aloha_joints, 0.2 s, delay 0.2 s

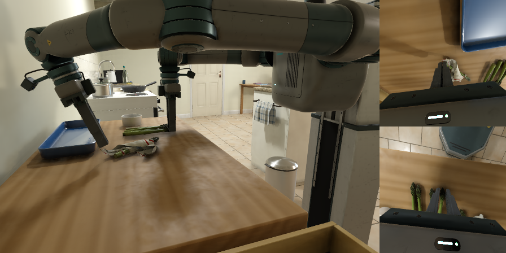R joints 92 29 -95 115 -91 85 -104, 522 -90 25, 0 0 -100, -18 98 0, 19. L joints 93 15 -100 48 112 -100 -136, 712 153 56, -34 -7 -94, 20 -98 0, 2. Torso joints 668. Base. Camera 539 742 235, -10 -96 -24, -99 11 -2
[1.632, 0.265, -1.742, 0.832, 1.958, -1.751, -2.369, 0.01, 1.604, 0.514, -1.662, 2.013, -1.584, 1.491, -1.823, 0.15, 0.668, 0.000, 0.000, 0.000]

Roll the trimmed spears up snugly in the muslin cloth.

[1.632, 0.265, -1.742, 0.832, 1.958, -1.751, -2.369, 0.02, 1.597, 0.513, -1.666, 2.010, -1.594, 1.486, -1.824, 0.12, 0.668, 0.000, 0.000, 0.000]
